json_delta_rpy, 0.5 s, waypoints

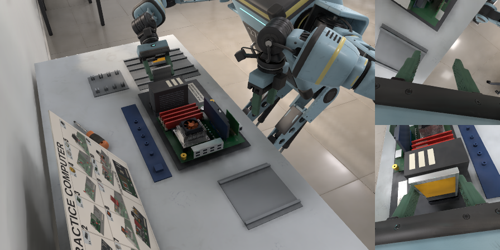R 517 -28 110, 0 82 -58, 100 -1 0, 69. L 345 348 181, 0 0 -100, -94 -35 0, 60. Base. Camera 811 910 732, -29 -69 -66, -92 40 -2

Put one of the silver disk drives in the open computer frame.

{"right": {"position": {"x": 0.1, "y": 0.3, "z": -2.8}, "rotation": {"roll": 0.0, "pitch": 0.0, "yaw": -0.5}, "grip": 0.53}, "left": {"position": {"x": -0.1, "y": -0.2, "z": -0.1}, "rotation": {"roll": 0.0, "pitch": 0.0, "yaw": -0.1}}}
